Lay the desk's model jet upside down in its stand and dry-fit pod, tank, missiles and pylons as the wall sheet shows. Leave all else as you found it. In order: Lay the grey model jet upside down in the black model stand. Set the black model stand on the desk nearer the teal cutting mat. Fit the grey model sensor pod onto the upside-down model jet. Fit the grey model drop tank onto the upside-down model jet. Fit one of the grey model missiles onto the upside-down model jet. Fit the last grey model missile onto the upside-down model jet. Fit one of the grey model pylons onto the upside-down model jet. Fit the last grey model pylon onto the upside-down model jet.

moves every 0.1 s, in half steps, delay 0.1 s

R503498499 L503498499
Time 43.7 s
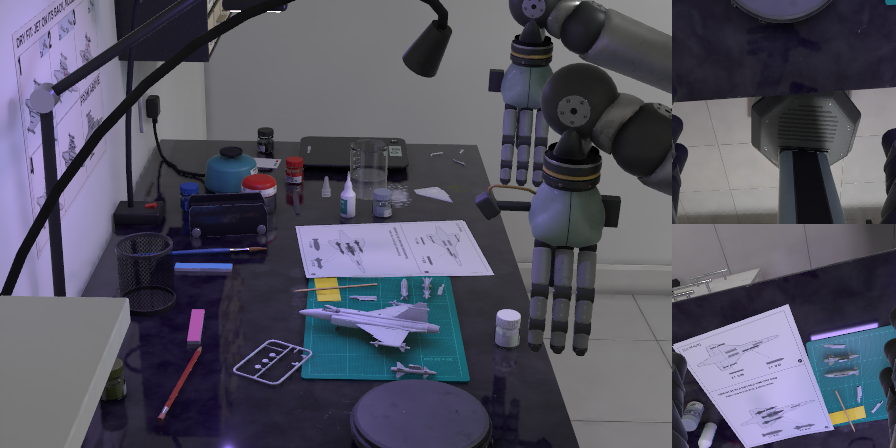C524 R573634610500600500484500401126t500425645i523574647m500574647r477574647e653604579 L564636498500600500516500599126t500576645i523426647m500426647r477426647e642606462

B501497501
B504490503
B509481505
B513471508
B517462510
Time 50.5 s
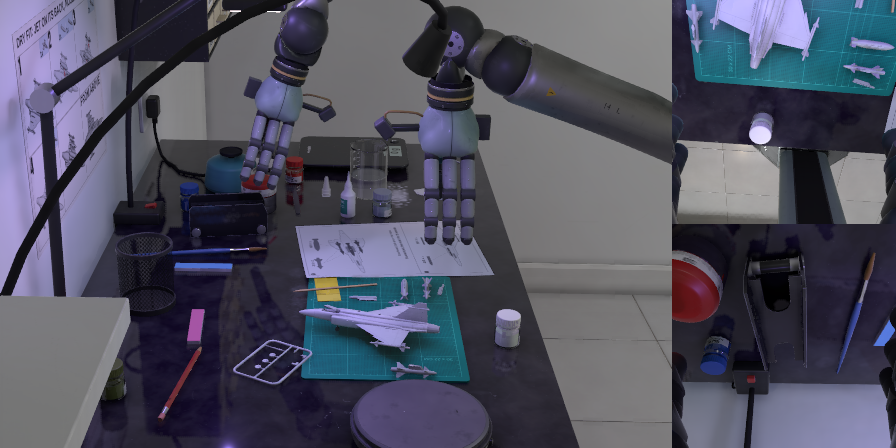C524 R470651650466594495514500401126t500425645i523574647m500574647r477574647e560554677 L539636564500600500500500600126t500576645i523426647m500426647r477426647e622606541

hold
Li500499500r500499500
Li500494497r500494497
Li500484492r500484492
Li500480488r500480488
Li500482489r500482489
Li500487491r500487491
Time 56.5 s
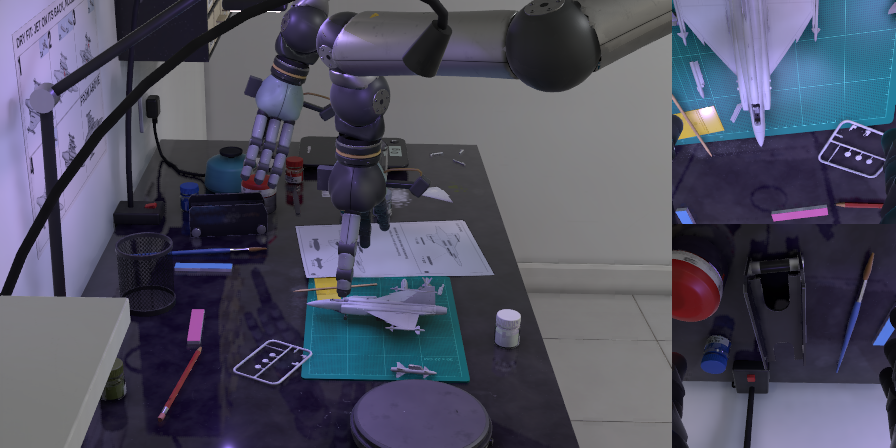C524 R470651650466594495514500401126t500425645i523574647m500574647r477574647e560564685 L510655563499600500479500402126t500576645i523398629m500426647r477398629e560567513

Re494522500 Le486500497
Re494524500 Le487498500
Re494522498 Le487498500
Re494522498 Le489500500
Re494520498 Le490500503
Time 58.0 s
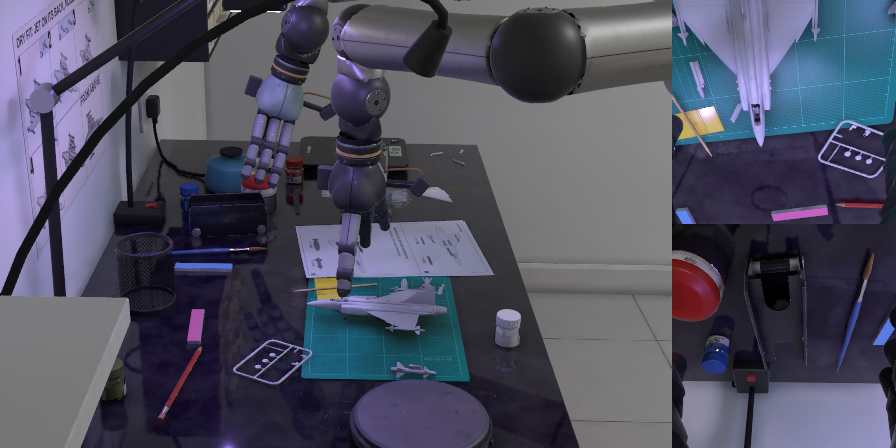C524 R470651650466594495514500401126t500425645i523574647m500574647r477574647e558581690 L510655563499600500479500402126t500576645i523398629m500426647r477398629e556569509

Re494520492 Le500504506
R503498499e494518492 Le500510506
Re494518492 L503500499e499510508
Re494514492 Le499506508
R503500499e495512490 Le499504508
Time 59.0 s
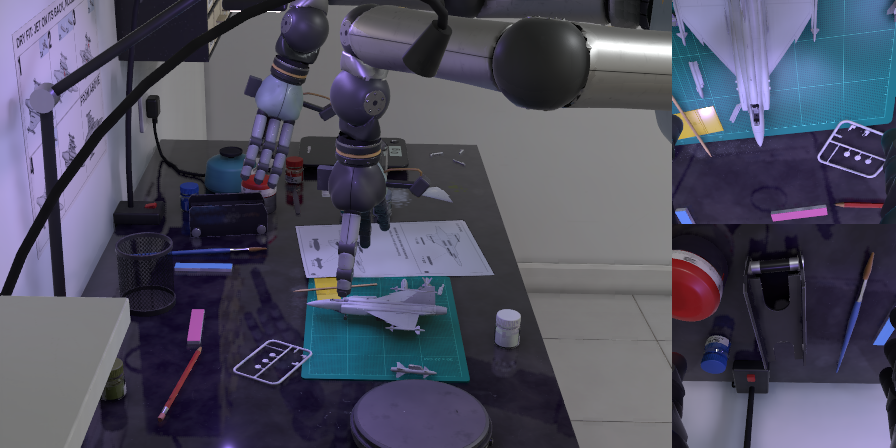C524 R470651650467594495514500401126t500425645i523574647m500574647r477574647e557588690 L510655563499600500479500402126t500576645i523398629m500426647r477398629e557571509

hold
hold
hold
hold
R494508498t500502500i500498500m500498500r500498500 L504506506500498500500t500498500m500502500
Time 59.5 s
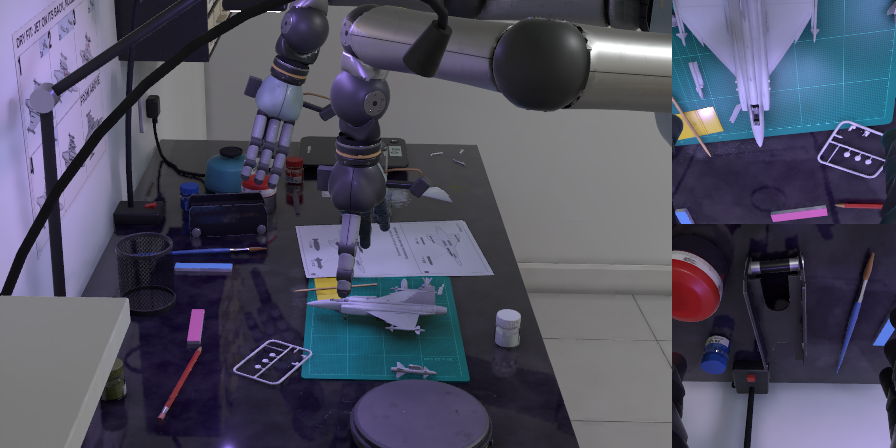C524 R470651650467594495514500401126t500425645i523574647m500574647r477574647e557588690 L510655563500600500479500402126t500576645i523398629m500426647r477398629e557571509

R484514497t500505500i500495500m500495500r500495500 L505512510500496500500t500495500m500506500e495500515
R480518497t500508500i500492500m500492500r500492500e488492473 L504514514500494500500t500492500m500509500e494496517
R482516498t500510500i500490500m500490500r500490500e490490473 L504512514t500490500m500510500e494498517
R484512499t500510500i500490500m500490500r500490500 L504512512499496502500t500490500m500510500e494500517
R485514499502498501500t500508500i500490500m500490500r500490500 L504514512499494502500t500491500m500510500e494500517
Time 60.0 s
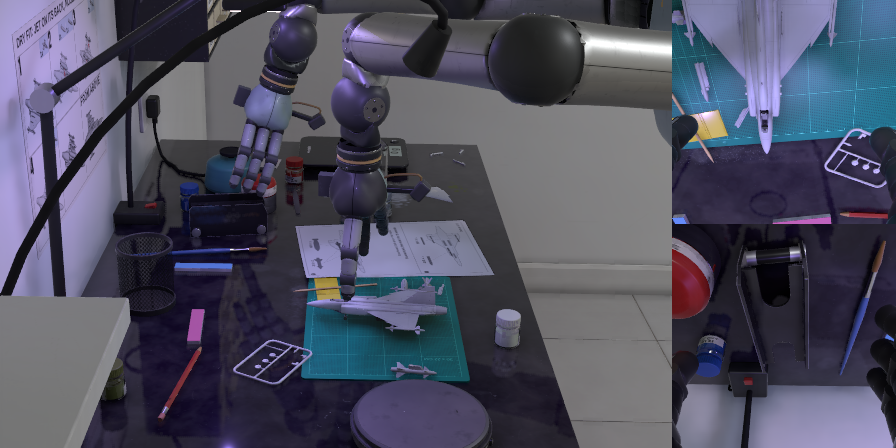C524 R465656650467594495514500401108t500436646i523561647m500561647r477561647e555587684 L510659566499600499483499401108t500564646i523398629m500439647r477398629e556570512

R484516499t500507499i500489499m500489499r500489499 L506514513499494502500t500493500m500511500e494500517
R481516500t500506499i500489499m500489499r500489499 L505514515500494500500t500494500m500511500e496496518
R483518500t500506500i500496500m500496500r500496500 L505516510500494500500t500494499m500511500e497496516
R485518499t500507499i500497500m500497500r500497500 L505516510t500493499m500511500e495504513
R490520499t500500501i500497500m500497500r500497500 L503518510499496502500t500492499m500511500e495504513
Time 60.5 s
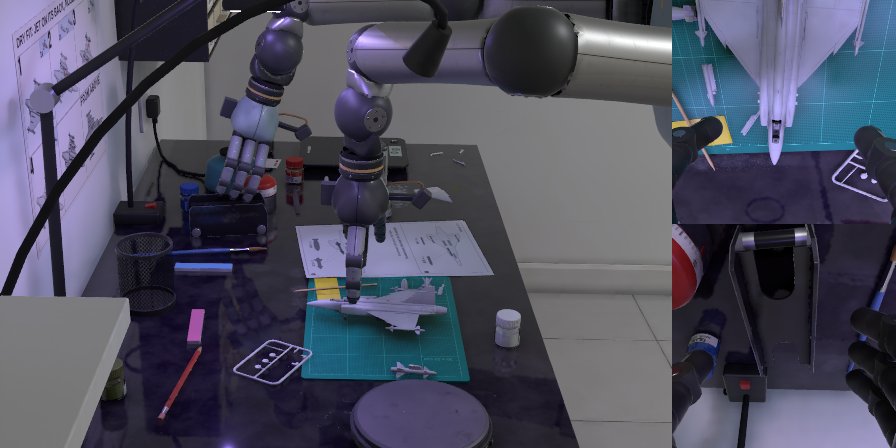C524 R459661650467594496514501401088t500445645i523550646m500550646r477550646e553588676 L511663570499600499488499401082t500555645i523398629m500455647r477398629e555569515

R494524498t500508501i500492500m500492500r500492500 L502524507t500492500m500505500e495506515
R499530502t500501500i500499500m500499500r500499500 L503530503t500491500m500505500e495510513
R502534501t500504499 L503536503t500491500m500504500
R504536501t500502499 L504538501t500491500
R504532501 L503536499t500501500m500501500
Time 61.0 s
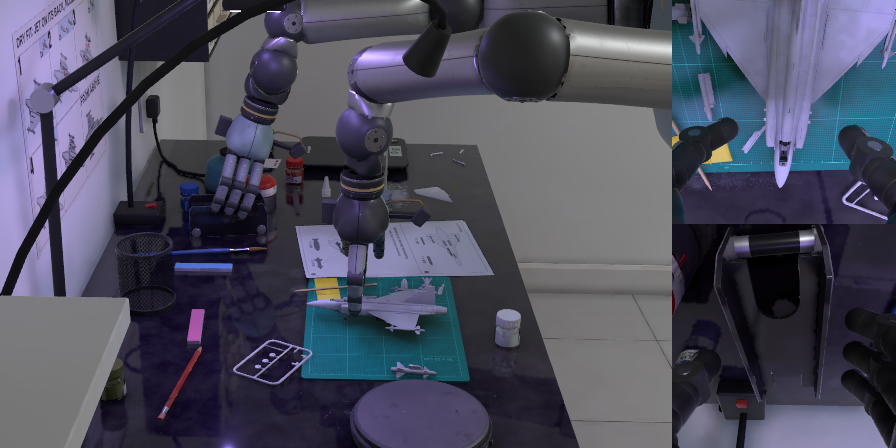C524 R458670650467594496514501401081t500449645i523547646m500547646r477547646e553592672 L511672571499600499490498401062t500543645i523398629m500463647r477398629e554572518

R504518501 L503522497t500495500i500502502m500513498r500502502
R504506499 Lt500499500i500499500m500501500r500499500
L502498501t500495500
Lt500496500
Rt500502500i500498500m500498500r500498500 Lt500499500m500503500
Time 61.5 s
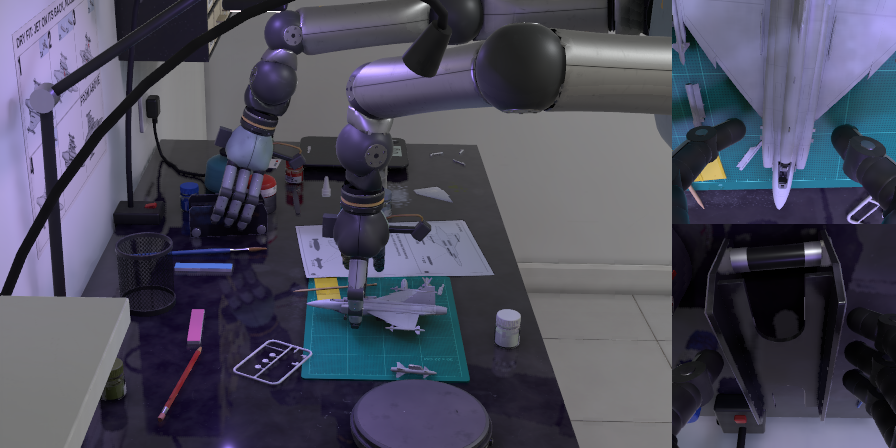C524 R458673650467594496514501401080t500450645i523548646m500548646r477548646e553594672 L511675571498600499490498401057t500540645i523398630m500466647r477398630e554574518

Rt500506500i500495500m500495500r500495500 Lt500497500m500505500
Ri500495500m500495500r500495500 L503498499t500495500m500505500
Rt500504500i500495500m500495500r500495500 Lm500505500
Ri500495500m500495500r500495500 Lt500495500m500505500
Rt500502500i500495500m500495500r500495500 Lt500495500m500505500
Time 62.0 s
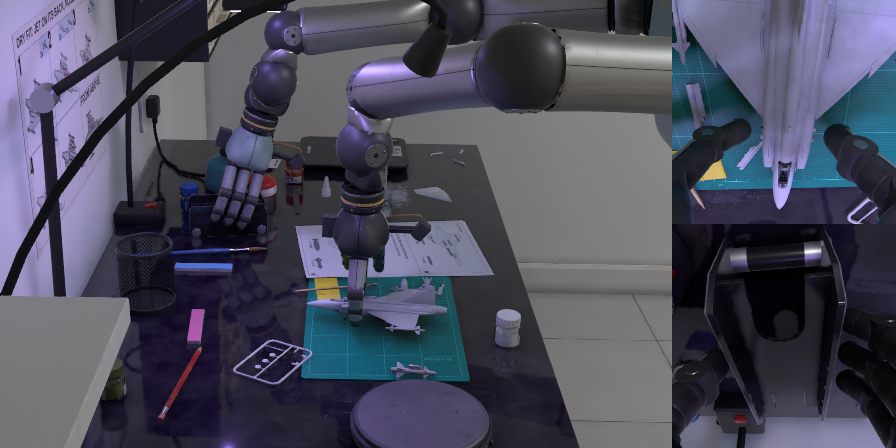C524 R457673650467594496514501401069t500455645i523542646m500542646r477542646e553594672 L511675571498600499490498401045t500535645i523398630m500472647r477398630e554574518

Rt500504500i500495500m500495500r500495500 Lt500495500m500505500r500499499
Rt500505500i500495500m500495500r500495500 Lt500494500m500505500
Rt500505500i500495500m500495500r500495500 Lt500494500i500499499m500505500
Rt500505500i500495500m500495500r500495500 Lt500494500m500505500
Rt500505500i500495500m500495500r500495500 Lt500494500m500505500
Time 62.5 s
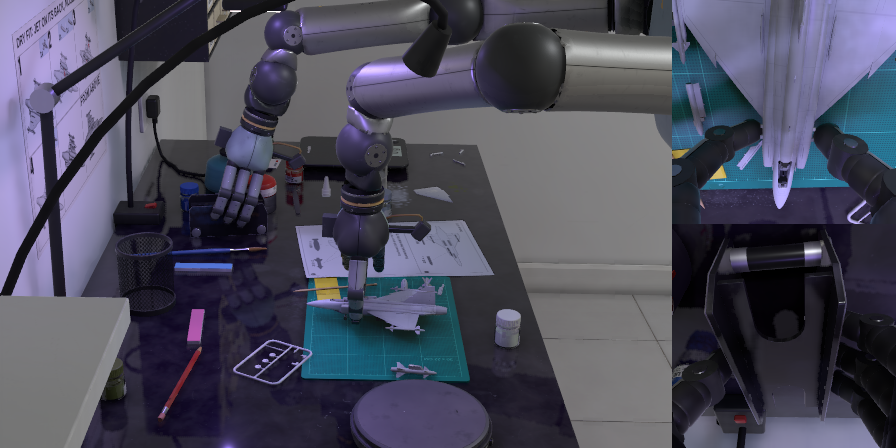C524 R457673650467594496514501401057t500460645i523535646m500535646r477535646e553594672 L511675571498600499490498401030t500527645i523398630m500479647r477399630e554574518

Rt500505500i500495500m500495500r500495500 Lt500494500m500506500
Rt500505500i500495500m500495500r500495500 Lt500496499i500499499m500505498r500499499
Rt500501500i500495500m500495500r500495500 Lt500492497i500502501m500513495r500502501
Rt500504500i500499500m500499500r500499500 Lt500488496i500505504m500519492r500505504
Rt500510498i500497499m500497499r500497499 Lt500488495i500507505m500519492r500507505
Rt500515497i500495499m500495499r500495499 Lt500487495i500505504m500520492r500505504
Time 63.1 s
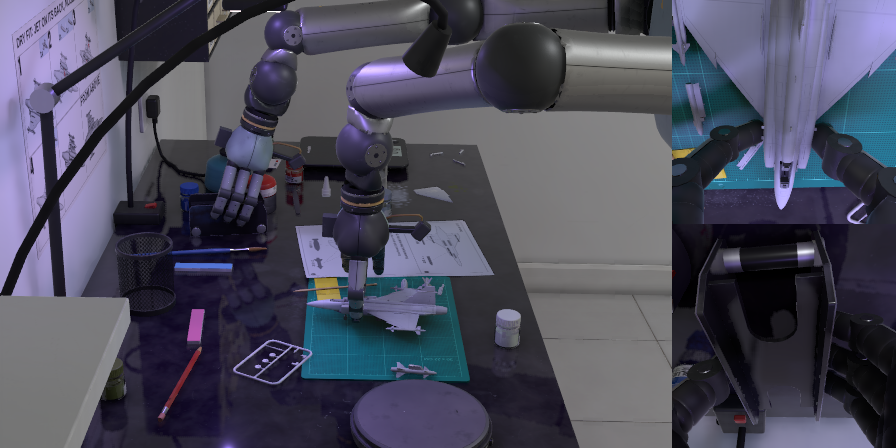C524 R457673650467594496514501401050t500463645i523531647m500531647r477531647e553594672 L511675571498600499490498401026t500525645i523405635m500482646r477405635e554574518

Rt500514497 Lt500487496i500503502r500503502
Ri500493499m500493499r500493499 Li500501501r500501501
Li500501501r500501501
Li500502501r500502501
R504496499 L503496499
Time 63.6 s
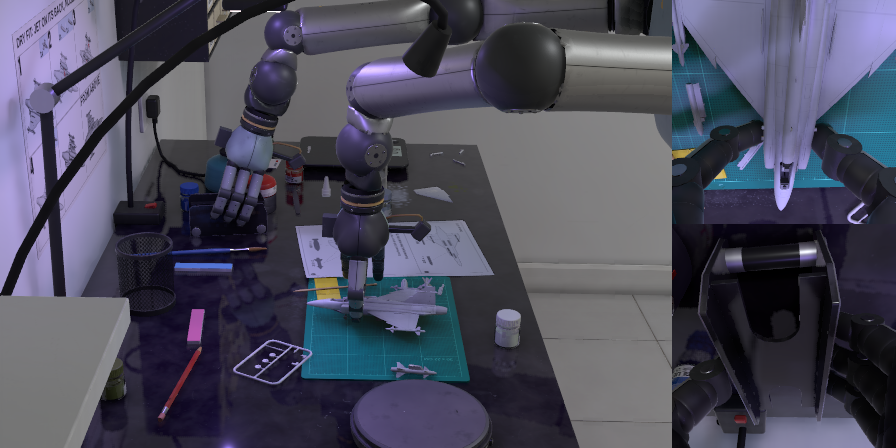C524 R457673650467594496514501401048t500465645i523531647m500531647r477531647e553594672 L511675571498600499490498401025t500525645i523410639m500482646r477410639e554574518

R504484499 L501488498
R503468497 L501480498
R502450488 L501474498
R503438478 L501470498
R510440476502496501500 L500466500
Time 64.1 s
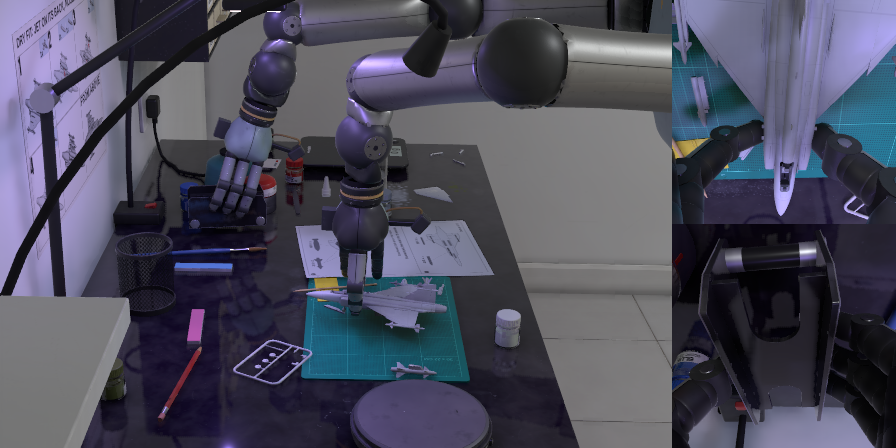C524 R457665648466594496514501401048t500465645i523531647m500531647r477531647e552589671 L511671571498600499490499401025t500525645i523417643m500482646r477417643e554571517

R518452479503488499500 L502462501e502474505
R532470486509468493500 L504462501e503464510
R544482488515450488500 L503464503e506464508
R552492491515440488500 L502466501
R555496494515438488500 L501466496
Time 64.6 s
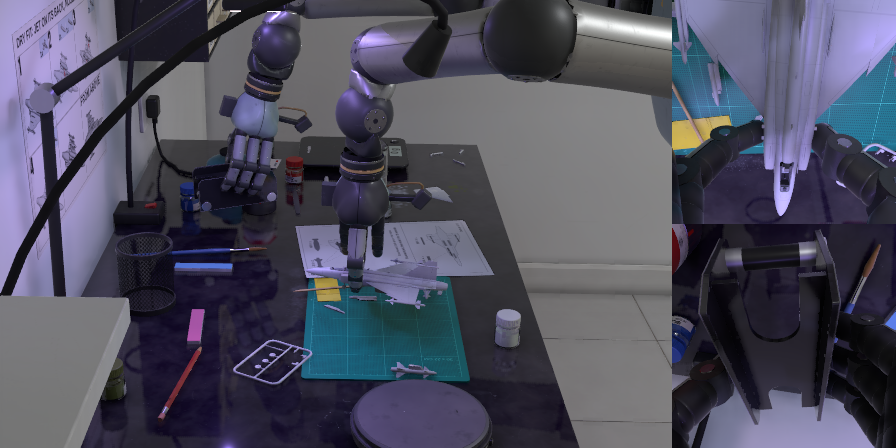C524 R464657643473596495542507410048t500465645i523531647m500531647r477531647e552584673 L511662571498600499490499401025t500525645i523417643m500482646r477417644e556563517

R555494494513440488500e502482507 L501476498e501492503
R558494491511438487500e502470507
R558494493508438488500e504464512 L503498499
R557496494506438489500e505460510
R557498494504440489500e505456504
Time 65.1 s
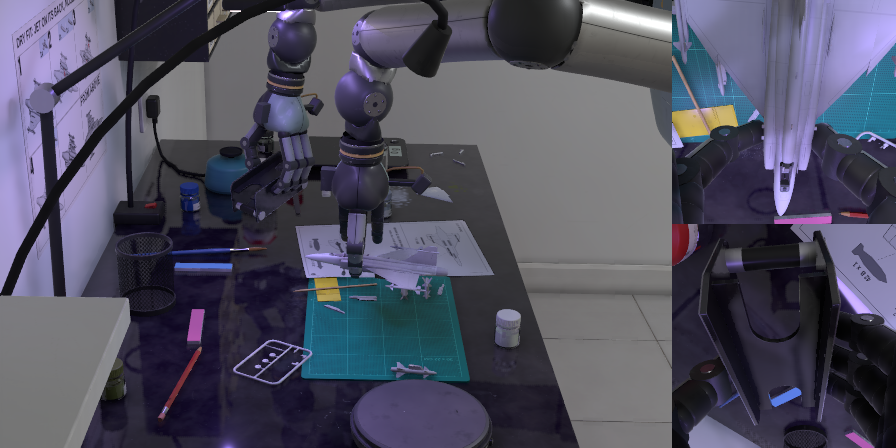C524 R479656641487599493586508450048t500465645i523531647m500531647r477531647e554576679 L511658571498600499490498401025t500525645i523417643m500482646r477417644e556562517

R555496494504438489500e506448496
R553496493502438488500e506450489
R553496495500438487500
R554496496498438489500
R554494496495438490500
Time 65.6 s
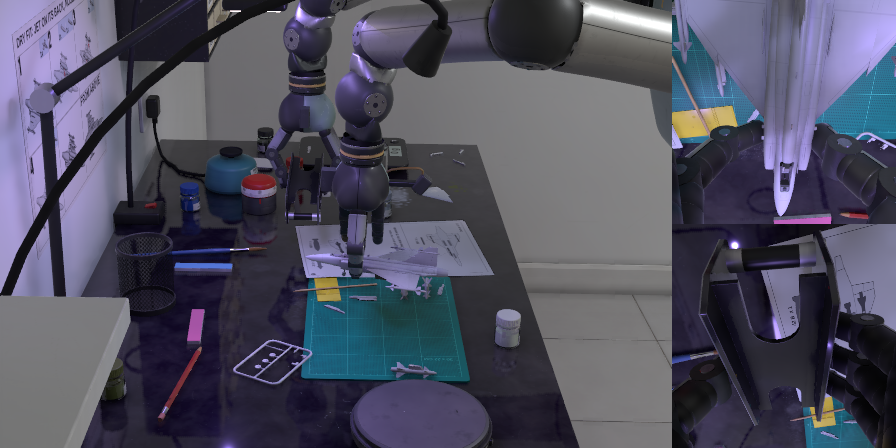C524 R494656640503600492600498507048t500465645i523531647m500531647r477531647e556564680 L511658570498600499490498401025t500525645i523417643m500482646r477417644e556562517

R555494494495438490500
R555494489493438489500
R555496489491438490500
R552496491489438490500
R551498492487440489500
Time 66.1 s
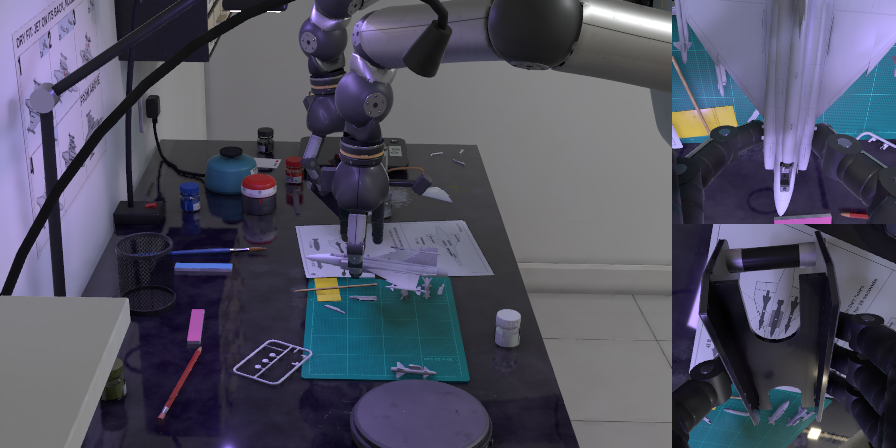C524 R509655638517598491578492562048t500465645i523531647m500531647r477531647e558560682 L511658571498600499490498401025t500525645i523417643m500482646r477417644e556562517

R549500492484440490500
R549502492482440490500
R547508493482442490500
R535520495487460494500
R522534497493478495500
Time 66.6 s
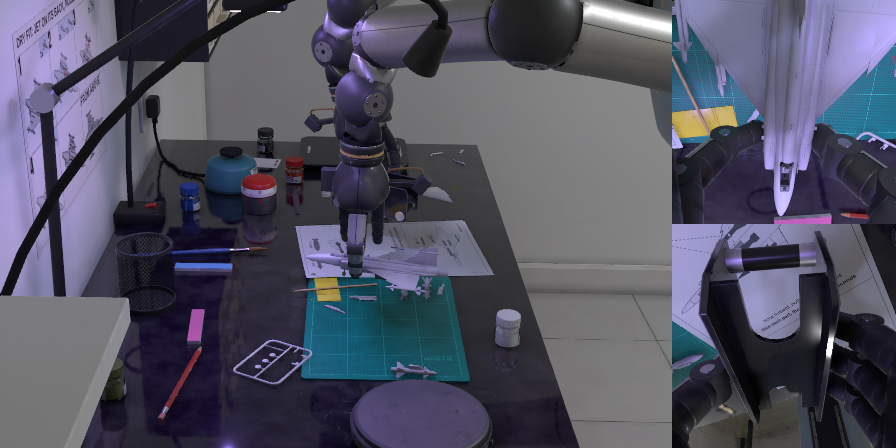C524 R521657636531595490533499594048t500465645i523531647m500531647r477531647e558559682 L511658571498600499490498401025t500525645i523417643m500482646r477417644e556562517

R511546500
R504548501500498500500
R502532501
hold
hold
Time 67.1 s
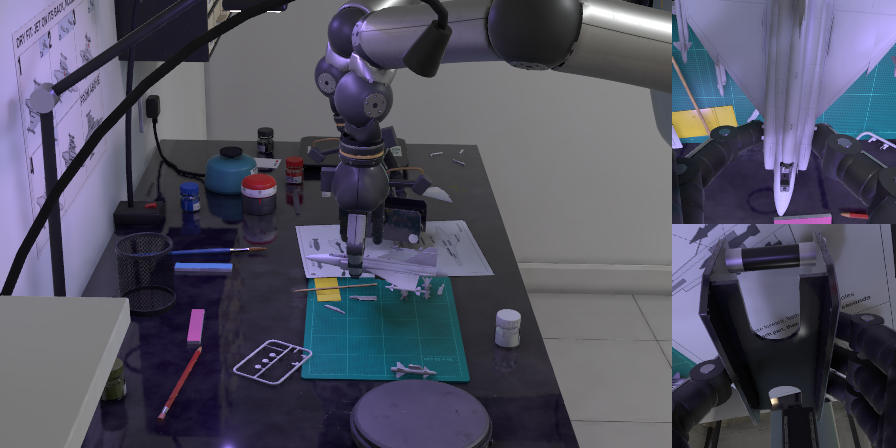C524 R523667636533594491527500596048t500465645i523531647m500531647r477531647e556565681 L511658571498600499490498401025t500525645i523417643m500482646r477417644e556562517

hold
R503512499
R503526497
R503524499
R500514500t500510499i500495499m500495499r500495499
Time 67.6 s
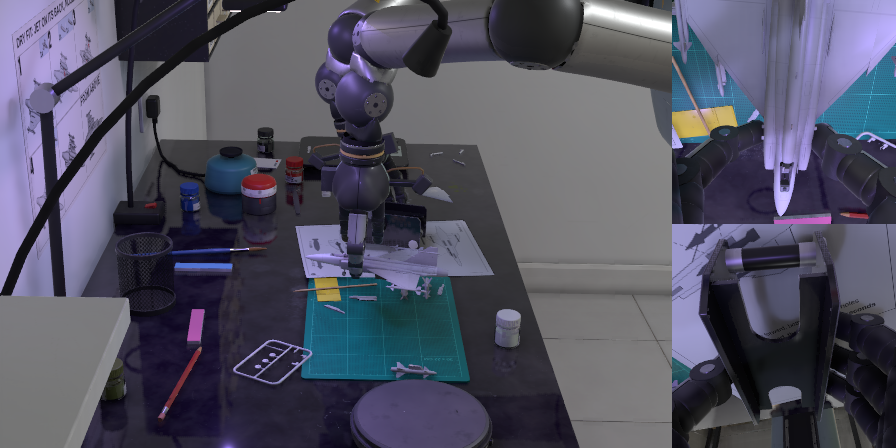C524 R523671636533594491527500596048t500465645i523531647m500531647r477531647e556567680 L511658571498600499490498401025t500525645i523417643m500482646r477417644e556562517

R503506499t500503500i500498500m500498500r500498500
R504500499t500499500i500501500m500501500r500501500
hold
Ri500501500m500501500r500501500
Rt500499500i500501500m500501500r500501500
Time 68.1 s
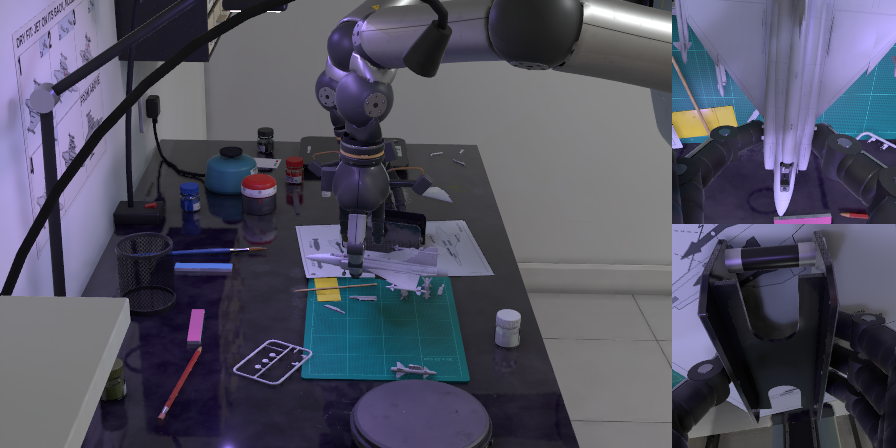C524 R523673636533594491527500596052t500462645i523532647m500532647r477532647e556568680 L511658571498600499490498401025t500525645i523417643m500482646r477417644e556562517

Rt500497500i500503500m500503500r500503500
Rt500493500i500508500m500508500r500508500
Rt500490500i500511500m500511500r500511500
Rt500489500i500512500m500512500r500512500
Rt500489500i500512500m500512500r500512500
Rt500493500
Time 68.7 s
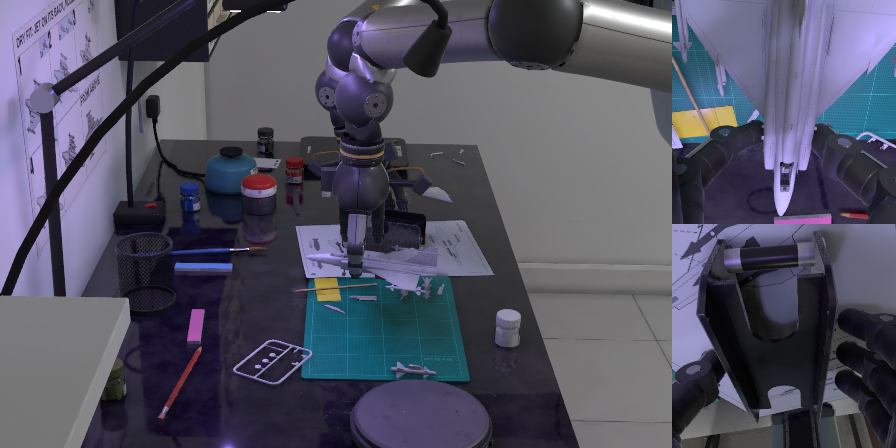C524 R523673636533594491527500596077t500451645i523546647m500546647r477546647e556568680 L511658571498600499490498401025t500525645i523417643m500482646r477417644e556562517

Rt500497500
hold
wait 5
R503490499
R502478501t500499500i500501500m500501500r500501500
R502460501t500496500i500505500m500505500r500505500
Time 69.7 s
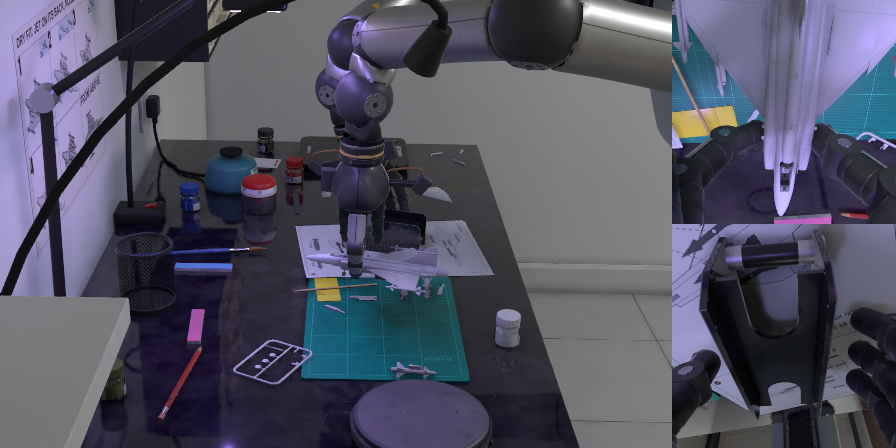C524 R523670636533594491527500596085t500448645i523550647m500550647r477550647e556567680 L511658571498600499490498401025t500525645i523417643m500482646r477417644e556562517

R504446499t500492500i500508500m500508500r500508500
R506434500t500489500i500510500m500510500r500510500
R506432502t500489500i500511500m500511500r500511500
R503454503t500489500i500511500m500511500r500511500
R504482501t500490500i500511499m500511499r500511499
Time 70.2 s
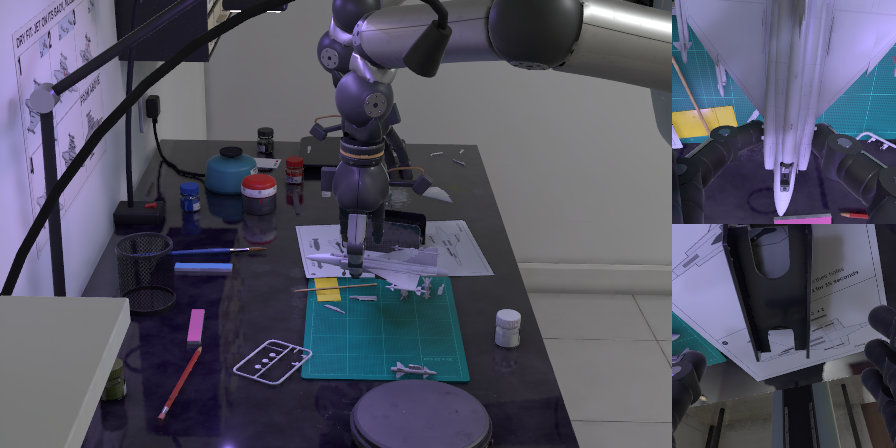C524 R524656636532594491527500596112t500435645i523565647m500565647r477565647e559558682 L511658571498600499490498401025t500525645i523417643m500482646r477417644e556562517

Rt500492501i500508500m500508500r500508500
Ri500506500m500506500r500506500
R503500499t500495499
hold
hold
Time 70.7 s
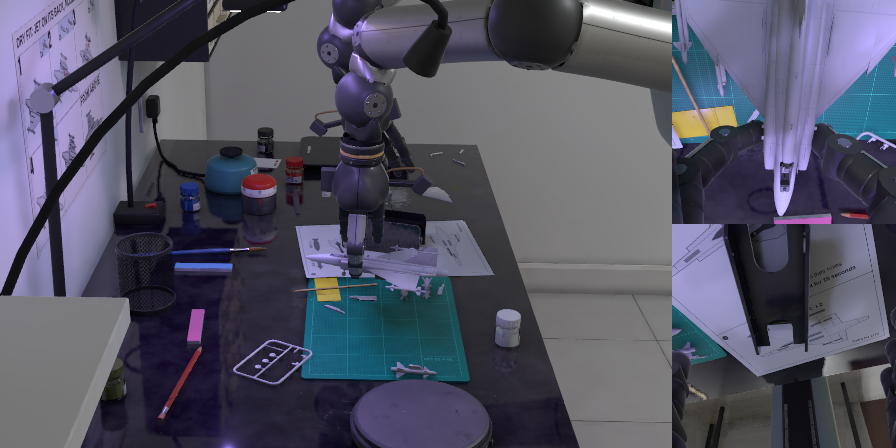C524 R524655636533594491527500596126t500426645i523575647m500575647r477575647e559558682 L511658571498600499490498401025t500525645i523417643m500482646r477417644e556562517

R500500500
hold
hold
hold
R512484496482500509500 L508484513523506493500
R522468493465498515500 L512470527547512487500
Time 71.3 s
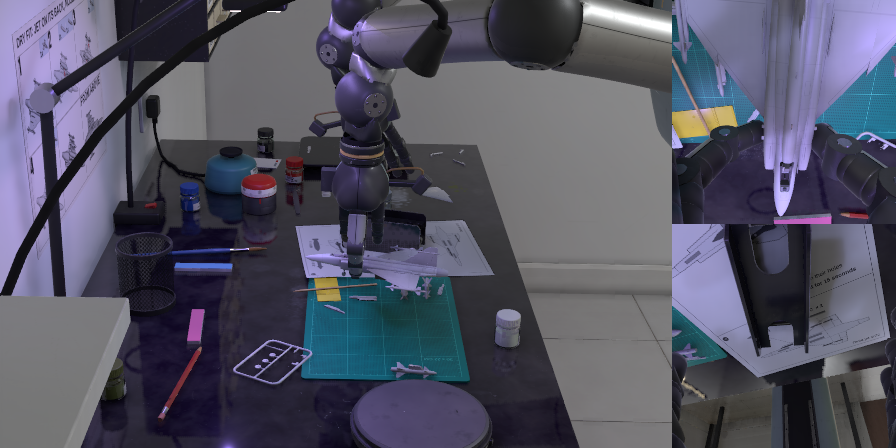C524 R524655636532594489527502596126t500425645i523574647m500574647r477575647e560558687 L511658571499600501489501401025t500525645i523417643m500482646r477417644e557562514

R528462493460498518500 L513466530554514485500
R527464490458498517500 L513470530553514487500
R524464491457498519500 L510472531555514487500
R523464493461498520500 L510472531557514488500
R525464490460498522500 L511470529556512490500
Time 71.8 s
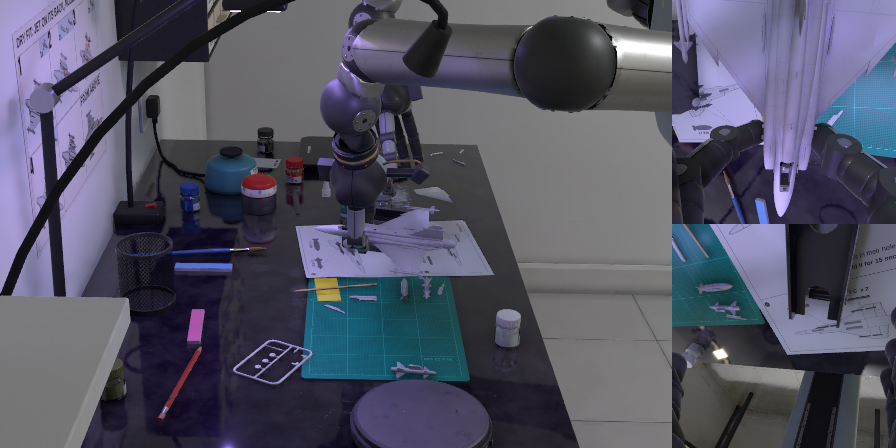C524 R530646633516588455521542588126t500425645i523574647m500574647r477574647e577563716 L514649581514587548480550416025t500525645i523417643m500482646r477417644e562573497

R528462486460498522500 L509470529558512491500e513548469
R527464488462500523500 L511472529558510493500e514552473
R527466488462502525500 L511472529558508493500e512568479
R527468488464502525500 L514472532558508493500
R527468488464502525500 L514472532559508495500
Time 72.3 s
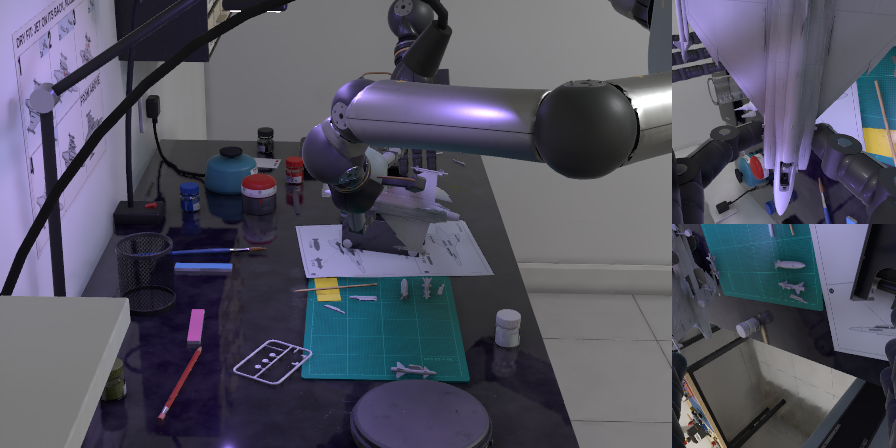C524 R536636629498568426507573567126t500425645i523574647m500574647r477574647e597574734 L517641590527548583478587456025t500525645i523417643m500482646r477417644e566589490

R529468489463504527500 L515474531557504494500
R529468489465506528500 L515476531557502494500
R526472486467506529500 L516474533559502495500
R522478480470504526500 L515474537558500497500
R510492465480502516500 L514474539559498495500
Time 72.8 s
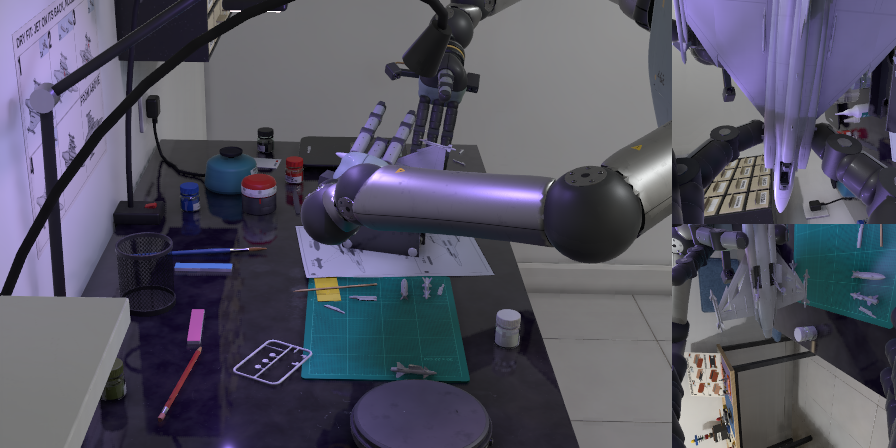C524 R543627625481538410487590541126t500425645i523574647m500574647r477574647e615583741 L520632600531498595481598508025t500525645i523417643m500482646r477417644e570613492

R501504456 L513476534554498496500
R499506468 L508486520535498497500
hold
hold
hold
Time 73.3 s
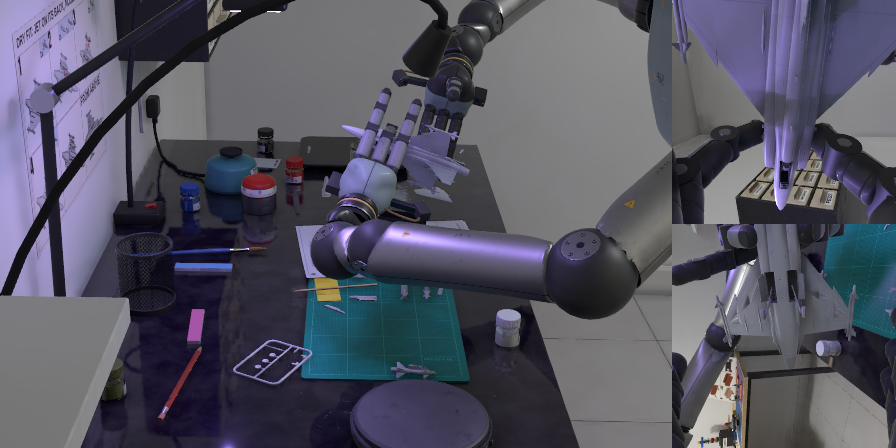C524 R543627618479532407483592535126t500425645i523574647m500574647r477574647e610584740 L522628605530468590482591538025t500525645i523417643m500482646r477417644e573626498

R498506482504506501500e481494493
R491514465505512504500e464496487
R491516459505512504500e457500485
R494514462503510503500
R497510467503506503500
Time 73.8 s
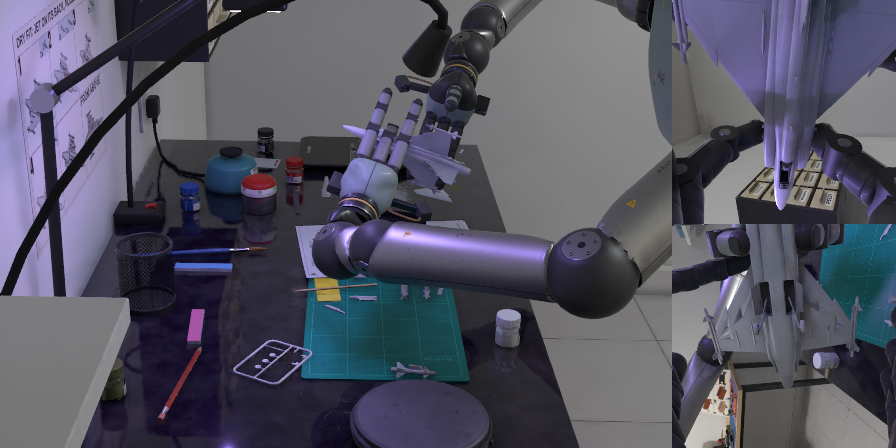C524 R541630611472534410484591539126t500425645i523574647m500574647r477574647e603584737 L522628605530468590483591538025t500525645i523417643m500482646r477417644e573626499

R495508471
R493508472
R495508473
R497504484
hold
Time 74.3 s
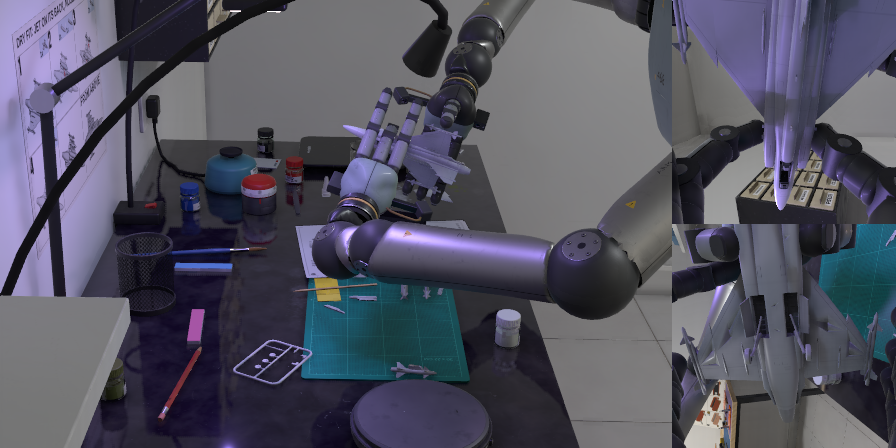C524 R539633604470534411484590540126t500425645i523574647m500574647r477574647e595585733 L522628605530468590483591538025t500525645i523417643m500482646r477417644e573626499

R503498499
hold
Rt500502500i500498500m500498500r500498500
Rt500505500i500495500m500495500r500495500
Rt500505500
Rt500504500i500496499m500496499r500496499
Rt500504500i500496499m500496499r500496499
